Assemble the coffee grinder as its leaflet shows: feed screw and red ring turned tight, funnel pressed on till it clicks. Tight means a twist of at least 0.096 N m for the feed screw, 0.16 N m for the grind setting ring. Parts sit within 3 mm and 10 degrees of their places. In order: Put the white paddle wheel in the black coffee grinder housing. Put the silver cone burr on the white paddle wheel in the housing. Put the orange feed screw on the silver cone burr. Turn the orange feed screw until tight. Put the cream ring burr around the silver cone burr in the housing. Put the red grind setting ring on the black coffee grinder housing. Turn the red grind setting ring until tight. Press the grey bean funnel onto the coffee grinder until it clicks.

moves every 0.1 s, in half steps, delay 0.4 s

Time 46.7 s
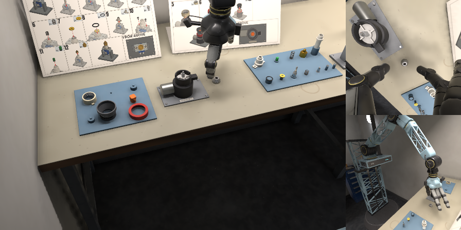C547 R533657452501600502528497596069t500453674i530624657m500545676r470624657e549503372

R500498500500500500500
hold
hold
R500512500t500503495m500496495
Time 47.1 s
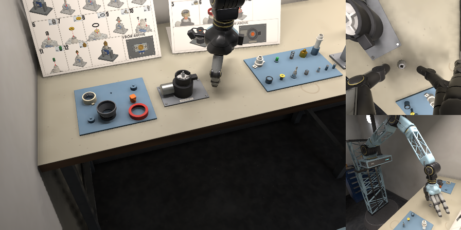C547 R536665453501600504523496597069t500453674i530624657m500545676r470624657e550508376

R500526500t500507490m500493490
R500536500t500509485m500490485
R500534500t500510488m500490489
R502526499t500508493m500490495
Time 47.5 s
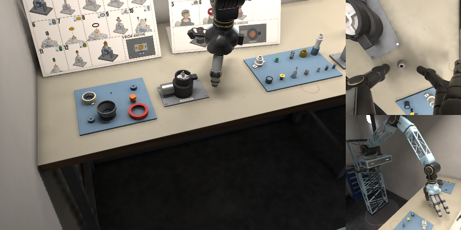C547 R536665453501600503523496597069t500453674i530624657m500545676r470624657e550508376

R500518500m500490499
Rt500503500m500489500
Rt500503501m500489500
Rt500505502m500495500
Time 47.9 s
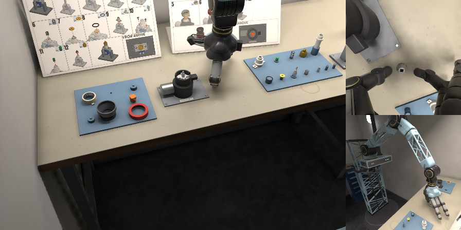C547 R536672453501600503523497597047t500463661i530624657m500534661r470624657e550513378

Rt500508501m500495500
Rt500510500m500496499
Rt500499500m500497499
Rt500499498i500497503m500494496r500496503
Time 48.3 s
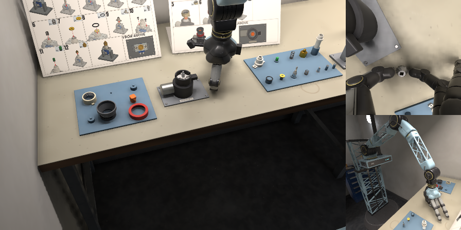C547 R535674453501600503523496597029t500469657i530624657m500521660r470624657e550515378

Rt500499498i500493506m500493496r500493506
R500490500t500503498i500493506m500493497r500493506
R500474500500498500500t500504499i500494505m500494499r500492506
R496450498500486500500i500494505r500493505
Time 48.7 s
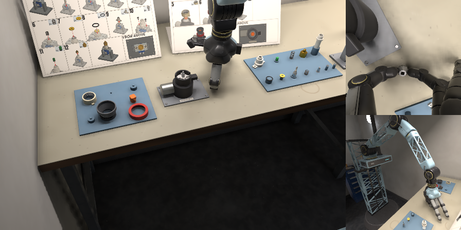C547 R535673453501600504523496597022t500474659i530624657m500520661r470624657e550514378

R486432493500472500500t500505498i500494505m500493497r500493505
R463420484500462500500t500506498m500492496r500492505
R439418471500454500500t500507498i500497502m500491496r500492505
R420430460499450498500i500497502r500492505
